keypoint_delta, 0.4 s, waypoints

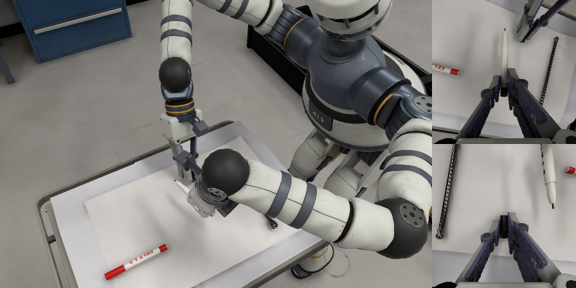R -67 693 549, 9 92 -39, -79 -17 -59, 12. L -26 638 419, -16 92 37, 69 -16 70, 12. Camera 1512, 0 74 67, 100 1 0

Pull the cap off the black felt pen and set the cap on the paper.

R500502500497498497504500502 L500500500497500497503499503
